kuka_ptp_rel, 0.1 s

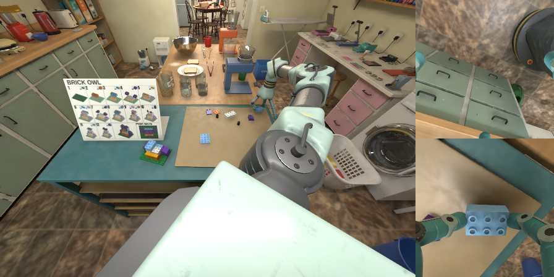R joints 100 95 -120 50 -103 88 -107, 208 -798 907, 0 0 -100, -82 -57 0, 102, tips 0 -31 145, 26 21 149, -98 57 126. L joints 104 80 -85 117 -128 133 -101, 358 427 1096, 0 0 -100, 0 -100 0, 142, tips 0 82 147, 71 -41 147, -71 -41 147. Torso joints 405. Base. Head -54 50. Camera 69 -64 1435, 38 -52 -77, -81 -59 0

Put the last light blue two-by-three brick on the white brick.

R: PTP_REL {A1 0.02, A2 0.35, A3 1.93, A4 0.30, A5 -2.15, A6 1.85, A7 -0.57}
R: GRIP(87.8)
